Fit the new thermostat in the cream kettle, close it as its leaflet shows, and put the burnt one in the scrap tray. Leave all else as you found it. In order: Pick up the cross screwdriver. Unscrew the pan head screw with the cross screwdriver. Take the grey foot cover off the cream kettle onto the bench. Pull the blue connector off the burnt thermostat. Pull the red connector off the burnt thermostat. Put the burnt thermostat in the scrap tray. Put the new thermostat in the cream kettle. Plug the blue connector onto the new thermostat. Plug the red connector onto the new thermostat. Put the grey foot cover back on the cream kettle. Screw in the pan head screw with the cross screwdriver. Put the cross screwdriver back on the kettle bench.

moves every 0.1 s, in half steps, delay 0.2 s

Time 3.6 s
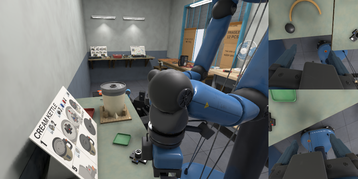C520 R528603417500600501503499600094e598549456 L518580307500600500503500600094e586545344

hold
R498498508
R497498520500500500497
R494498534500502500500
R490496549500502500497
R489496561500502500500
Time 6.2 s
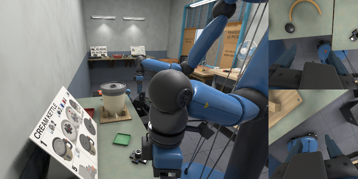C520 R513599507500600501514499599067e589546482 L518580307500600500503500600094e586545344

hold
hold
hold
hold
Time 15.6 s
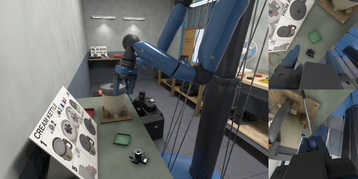C520 R488593503519565426576538553027e546529513 L489563409483599499578514561077e572534394

R521494477479520485500 L512496582500530498500
R521494477481520485500 L512498578498528496497
R521492477481520485500 L514498577498528496500
R519492477479520487500 L516496577498528496500
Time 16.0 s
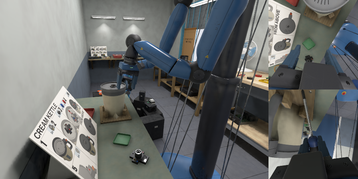C520 R493591498512551415587536534027e551531512 L491563427483599501590515542073e570534398

R519492477479522485500 L519494575498528496500
R519492477479522485500 L523494575500528494495
R519492477479520487500 L526494577500528492500
R519492479479520485500 L524494577498528492500
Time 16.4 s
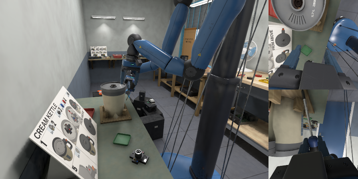C520 R497590493503537407595529514027e557533510 L494562444486599502597513521070e567532404

R517492479479522485500 L525492575498528492500
R517492479481522485500 L527492573498528492496
R519492479481520485500 L527494571498528492500
R519492479479520487500 L525494569498528494500
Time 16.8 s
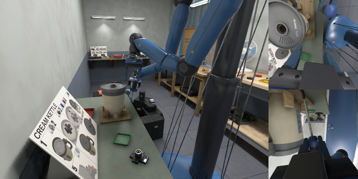C520 R501588488491522403598518495027e564534506 L500561462493600502600507499065e562529412

R517494483481518489500 L521494561498524494500
R513496485486514491500 L516496549500518494497
R508496490490510492500 L514496537500514496500
R506496492492508494500 L509498528500510498500
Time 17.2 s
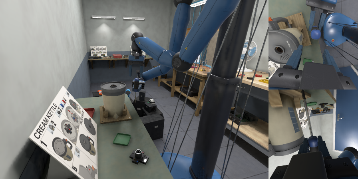C520 R505587484478510403597506478027e572535501 L505560477498600500598502479061e559526421

L505498514500506498500
L502498504
hold
R500500500
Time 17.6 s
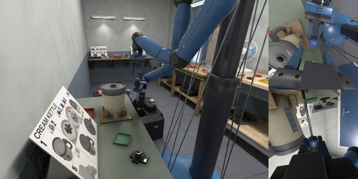C520 R507587482472505404596500472027e574535499 L507559483500600500596500471058e558524425

L500502500
L500508502
L500514504
L500522506498500502500
L500530506498500502497
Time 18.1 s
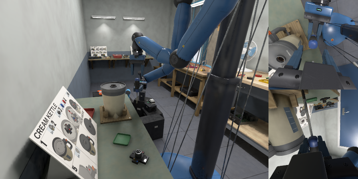C520 R507587482472505404596501472027e574535499 L507560483501600500596499471058e558523425

L500540504
L500548500
L500552498
L500550498
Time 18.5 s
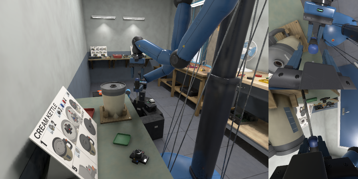C520 R507587482472505404596501472027e574535499 L507567484500600499596500471058e559524425

L500542498
L500534500
L500526500
L500516502
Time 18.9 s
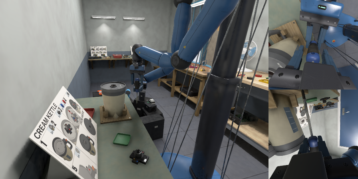C520 R507587482472505404596501472027e574535499 L507578484500600499596500471055e560525424

L500508502
hold
hold
L500498498500500500460
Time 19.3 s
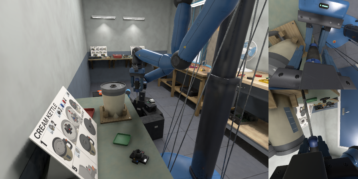C520 R507587482472505404596501472027e574535499 L507582484500600499596500471055e560525424

L500500498500500500460
L500500500500500500460
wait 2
L500500500500500500460
L500500500500500500467
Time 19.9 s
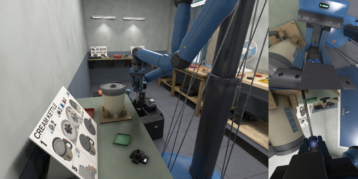C520 R507587482472505404596501472027e574535499 L507582484500600499596500471036e560525424

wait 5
R500500500500500500529
hold
hold
hold
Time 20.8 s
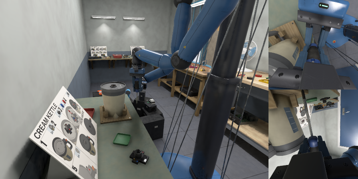C520 R507587482472505404596500472028e574535499 L507582484500600499596500471033e560525424

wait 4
L500498500
hold
R502498504
R507498512
R509498524
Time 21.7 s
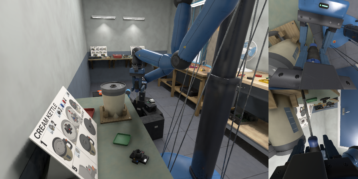C520 R507587482472505404596500472056e574535499 L507582484500600499596500471033e560525424

R512496534
R512496537
R512498534
R509498524
